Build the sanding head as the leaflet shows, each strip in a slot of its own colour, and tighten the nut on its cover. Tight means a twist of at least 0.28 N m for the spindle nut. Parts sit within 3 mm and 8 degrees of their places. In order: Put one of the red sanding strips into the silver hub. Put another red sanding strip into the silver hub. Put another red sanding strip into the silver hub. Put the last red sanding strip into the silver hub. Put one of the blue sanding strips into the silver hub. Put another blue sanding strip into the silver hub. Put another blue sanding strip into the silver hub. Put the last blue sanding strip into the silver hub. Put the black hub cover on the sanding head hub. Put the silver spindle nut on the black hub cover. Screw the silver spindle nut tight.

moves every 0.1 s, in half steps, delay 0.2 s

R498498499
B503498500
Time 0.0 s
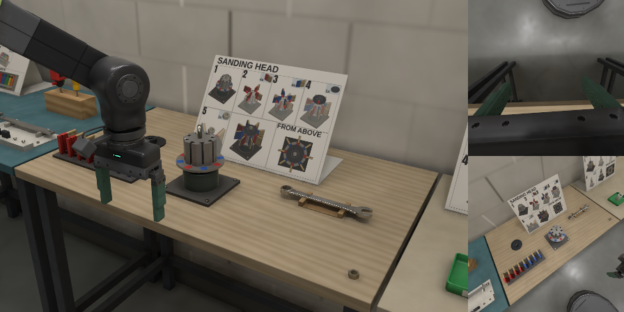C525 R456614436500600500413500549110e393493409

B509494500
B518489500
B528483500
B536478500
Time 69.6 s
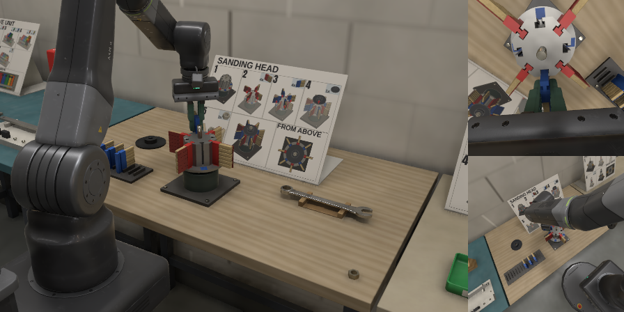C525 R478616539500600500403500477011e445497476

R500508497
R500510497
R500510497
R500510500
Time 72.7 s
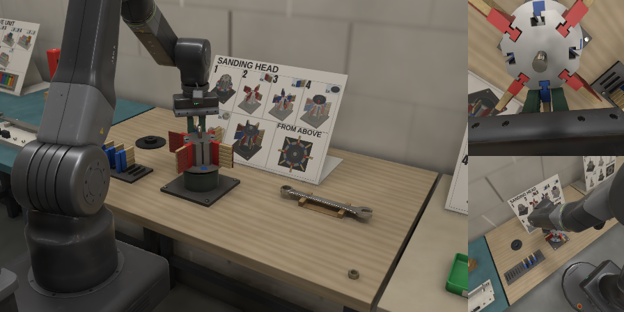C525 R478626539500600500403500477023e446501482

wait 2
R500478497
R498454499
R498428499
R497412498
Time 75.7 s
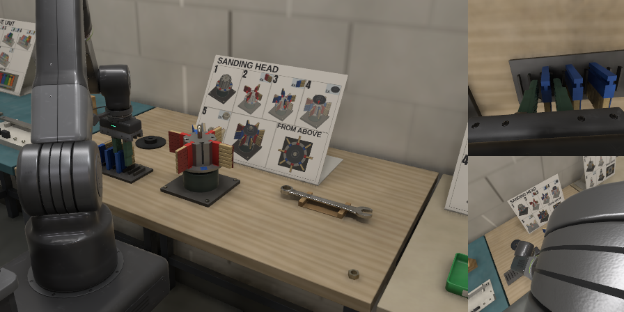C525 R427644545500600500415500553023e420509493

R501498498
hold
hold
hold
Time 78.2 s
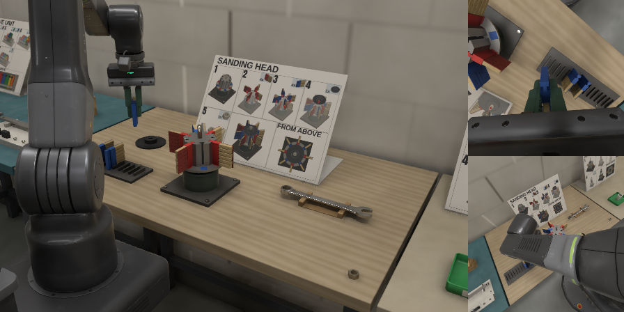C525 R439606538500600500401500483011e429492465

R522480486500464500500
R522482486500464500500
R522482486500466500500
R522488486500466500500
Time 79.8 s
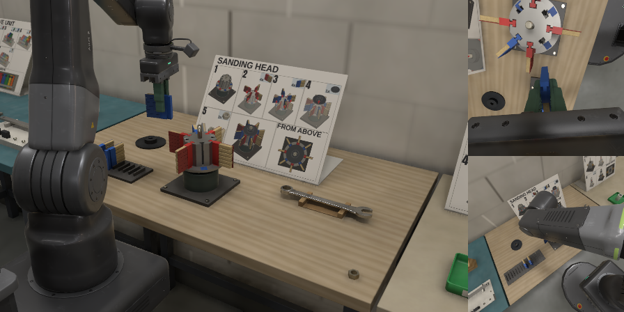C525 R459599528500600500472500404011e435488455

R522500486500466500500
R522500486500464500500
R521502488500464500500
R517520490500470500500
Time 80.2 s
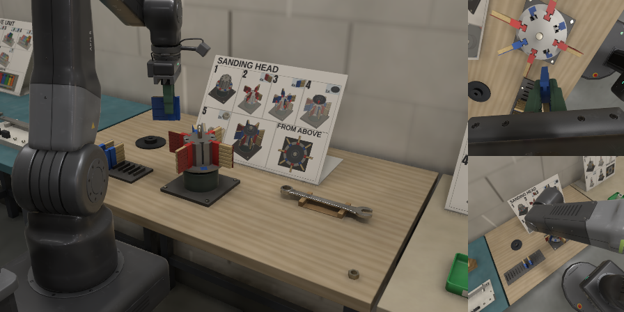C525 R464599525500600500499500400011e436488454

R511538491500478500500
R506542495
R503536500501498498500
R501522498
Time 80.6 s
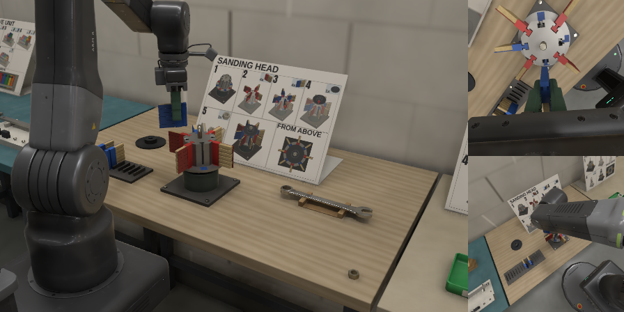C525 R467604523500600500522500402011e438488456

hold
hold
hold
hold
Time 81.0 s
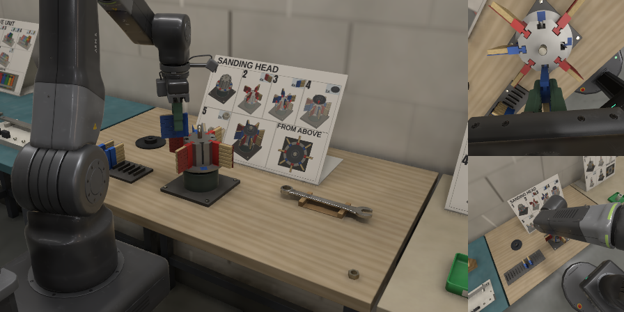C525 R468609523500600500523500403011e438490459

R498500499
R498502499
R498504499
R501504498
R501504498
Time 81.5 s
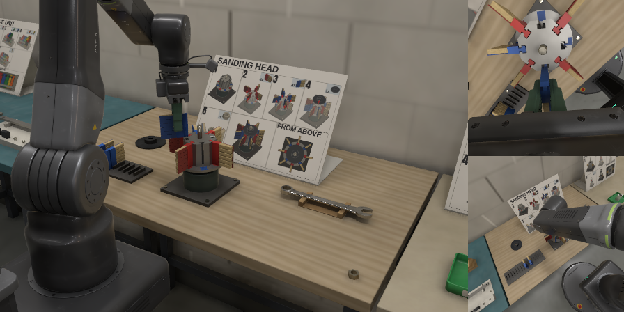C525 R468609523500600500522500403011e438490459

R501506498
R500506497
R500508497
R498508499
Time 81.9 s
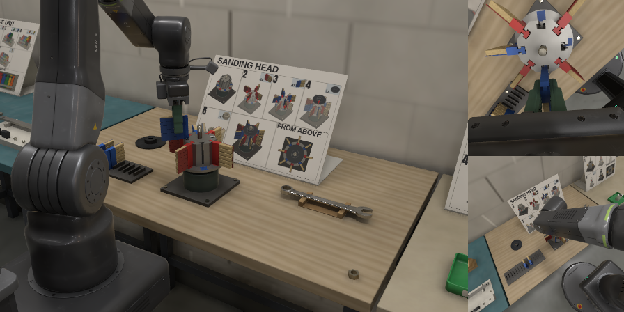C525 R468611523500600500522500403011e439490460

R500510500
R501510498
R500510497
R498510499
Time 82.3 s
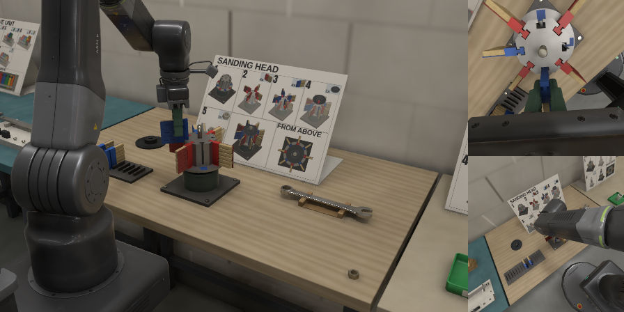C525 R468613523500600500522500403011e439490462

R498510499
R501510498
R501510498
R501510498
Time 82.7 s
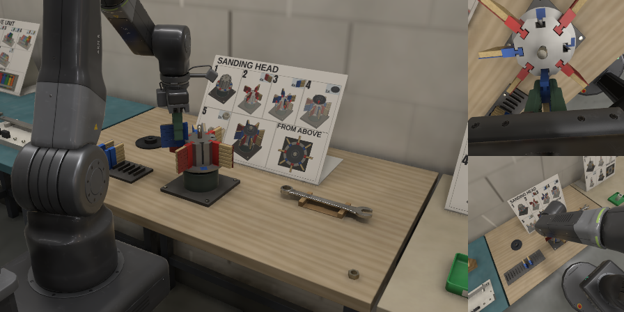C525 R468616523500600500522500403011e439491463

R498510499
R498510499
R500510497
R501510498
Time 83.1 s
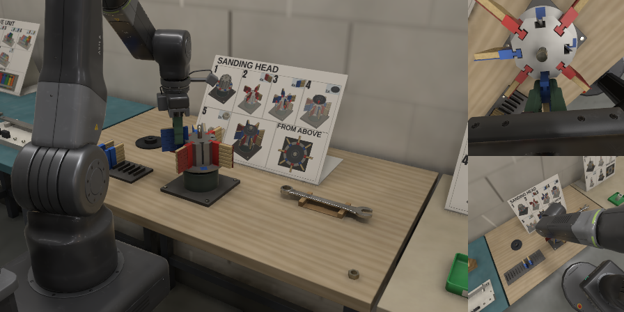C525 R468618523500600500522500403011e440492465

R501510498
R498510499
R498510499
R500510497
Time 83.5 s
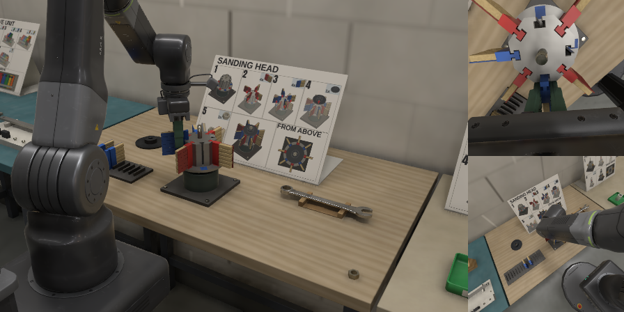C525 R468621523500600500522500403011e440493467

R501510498
R501510498
R498508499
R498508499
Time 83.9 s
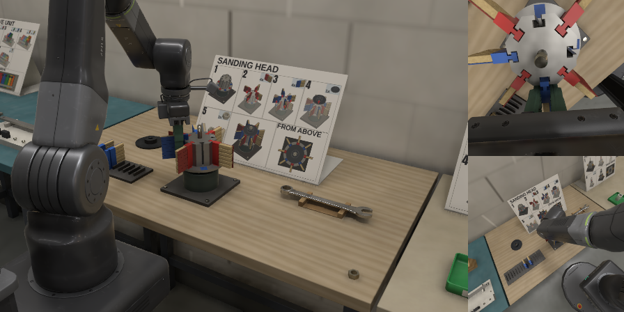C525 R468623523500600500522500403011e440494469

R500508497
R501506498
R501504498
R498502499
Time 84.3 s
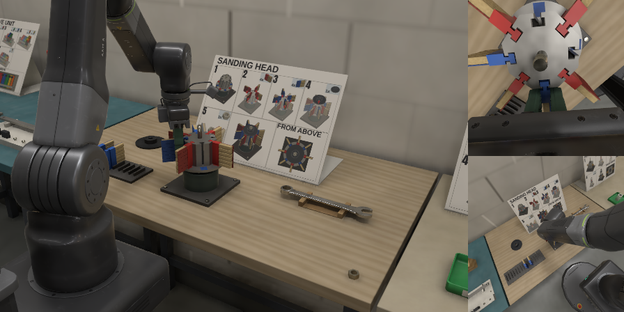C525 R468625523500600500522500403011e441494471

R498502499
R500504497
hold
R501498498
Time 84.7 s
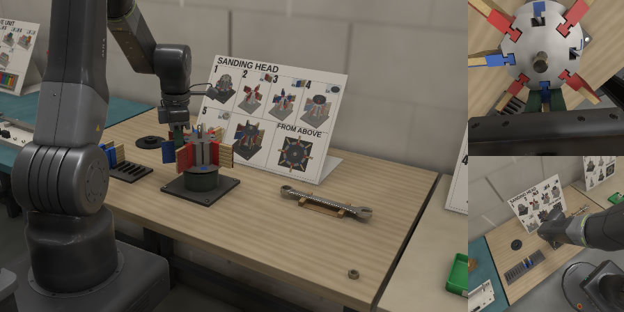C525 R468626523500600500522500403011e441495471

hold
R498500499
hold
hold
hold
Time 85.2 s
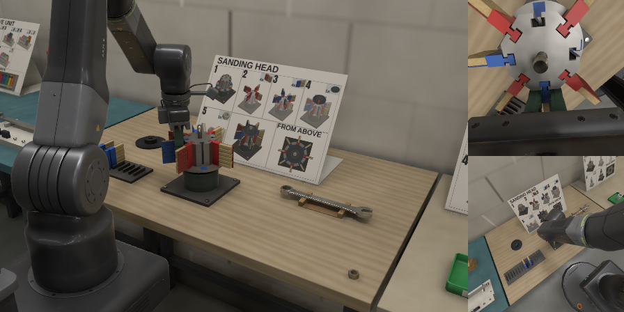C525 R468626523501600500522500403011e441495471

R500500497500500500514
R500500497500498500512
hold
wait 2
R500498500
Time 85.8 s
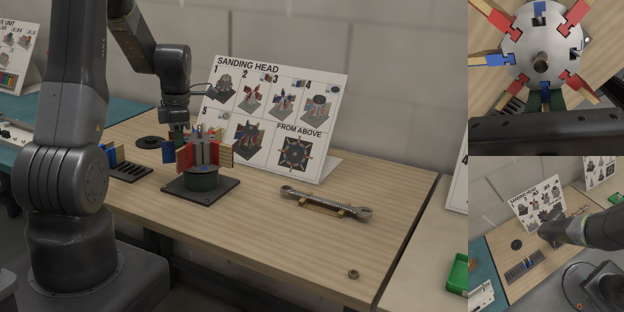C525 R468626523500600500523500403021e441495471

hold
hold
R500478497
R501454498
R501428498
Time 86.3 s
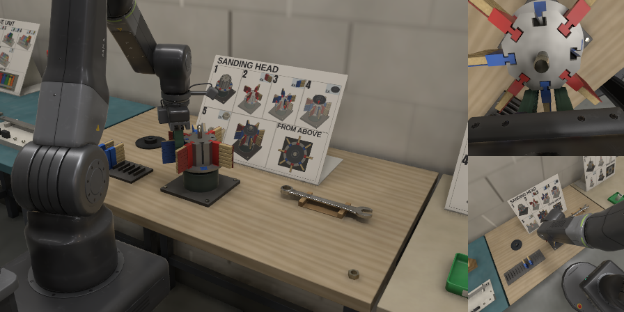C525 R468626523500600500523500403023e441495471

R500412497500502500500
R494408501500508500500
R488418504499514502500
R481452509499524502500
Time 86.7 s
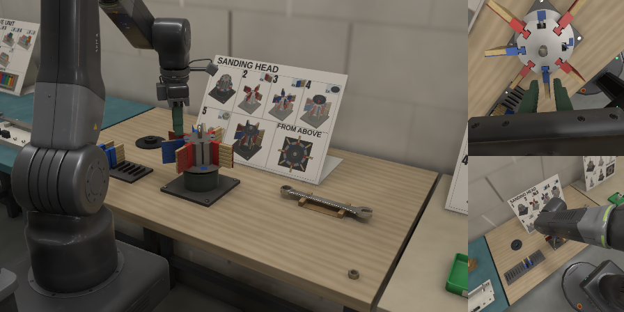C525 R468609523501600500522500402023e439490461

R477486511500532500500
R474504513500536500500
R474504513500536500500
R474504513500536500500
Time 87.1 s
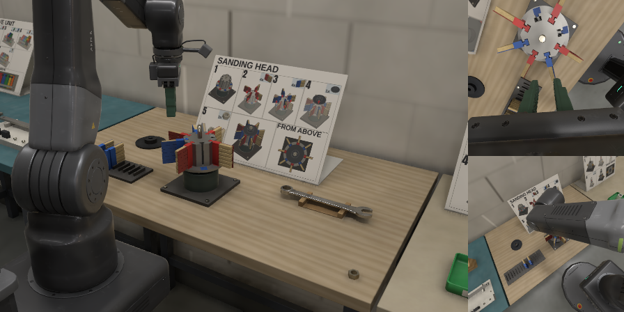C525 R463600525500600500502500400023e436488454

R474504513500536500500
R474504513502536501500
R474502513502536501500
R475502511500536500500
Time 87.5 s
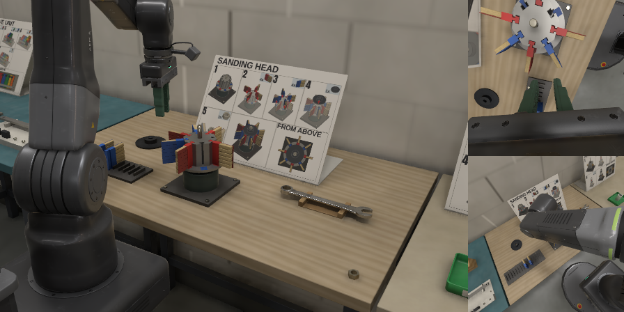C525 R457602528500600500474500403023e435489457

R475502511500534500500
R475504511500534500500
R475504511500536500500
R475502514502536501500
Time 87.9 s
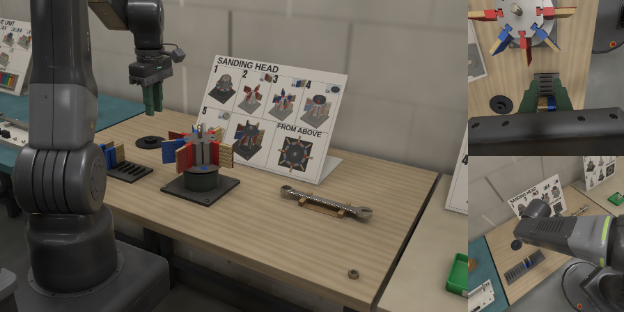C525 R452602532500600500449500414023e433489459

R475502514502536501500
R474504513500536500500
R473506510500534500500
R473510510500534500500
